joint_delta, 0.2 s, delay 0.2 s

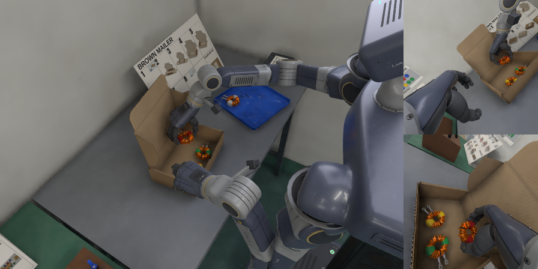R joints 24 66 -71 78 68 -65 -11, 559 -7 95, 0 0 -100, 54 84 0, 51, tips 15 12 124, 24 77 125, 6 78 125, -10 43 56, -22 42 51. L joints 34 17 -19 144 27 -102 -5, 396 199 198, 34 -7 -94, -92 20 -34, 60, tips 15 -9 124, 24 -84 125, 6 -85 125, -10 -41 66, -21 -39 60. Torso joints 560. Base. Camera 100 550 922, 38 -54 -75, -86 -51 -6

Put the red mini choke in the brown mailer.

R506447465473475559468485t501523496i499489498m500488497r500500500l500500500 L500502500500501498501499t500500500l500500500 B500500500
